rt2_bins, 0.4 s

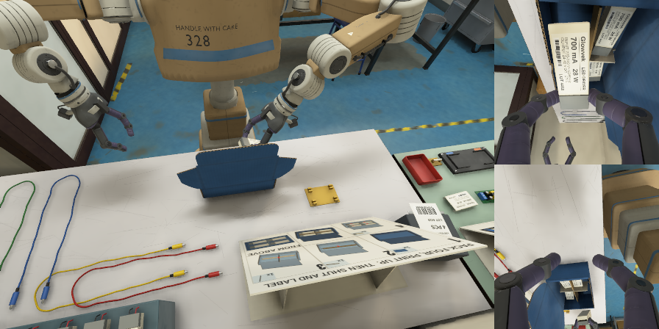R 341 -303 172, 6 29 -95, -98 21 0, 38, tips 0 -28 146, 0 27 147. L 380 43 139, 6 -61 -79, 100 10 -1, 28, tips 0 19 145, 0 -25 146. Base. Camera 798 -34 659, -55 10 -83, 16 99 1

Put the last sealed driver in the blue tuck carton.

0 128 128 128 128 128 128 178 128 128 128 128 128 128 126 123 128 128 128 123 229 128 128 128 128 128 128 128 128 128
